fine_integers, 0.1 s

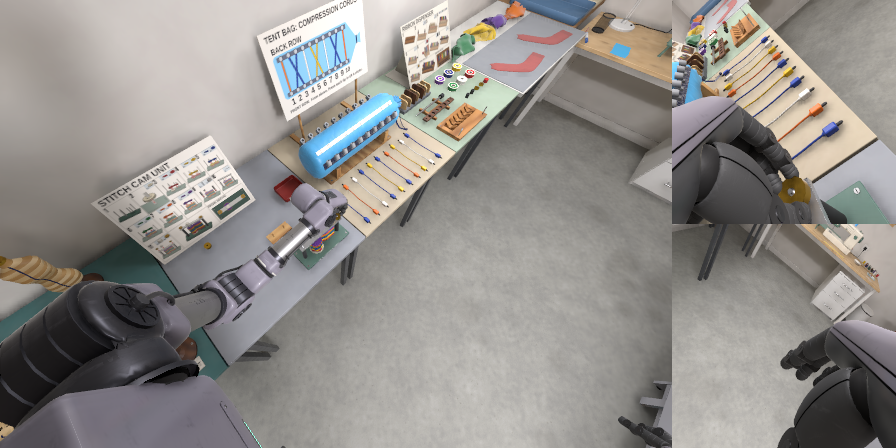R 455 -424 328, 0 0 -100, 100 0 0, 96, tips 15 -12 123, 26 105 124, 5 106 125, -16 106 122, -40 102 103. L 528 367 128, -1 1 -100, -100 1 1, 17, tips 18 -29 125, 22 -64 126, 5 -59 125, -12 -43 56, -28 -40 51. Base. Head 45 62. Camera 205 46 916, 33 33 -88, 71 -71 0
45479,-42388,32817,-22199,-22205,-12,9600,1502,-1198,12309,2592,10543,12444,500,10623,12531,-1610,10618,12174,-3972,10202,10319,52784,36728,12771,-22103,22303,144,1724,1819,-2936,12461,2195,-6402,12616,500,-5918,12471,-1179,-4299,5556,-2773,-4008,5056,0,0,0,7862,10832

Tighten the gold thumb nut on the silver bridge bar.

45510,-42484,32879,-22213,-22215,2,9600,1500,-1193,12310,2591,10539,12445,500,10620,12532,-1610,10615,12175,-3972,10200,10320,52853,36485,12782,-18731,25310,-3,236,1346,-4723,11864,2088,-5073,12201,500,-5549,12256,-1157,-4215,5620,-2739,-3956,5106,14,-8,-4,7882,10804
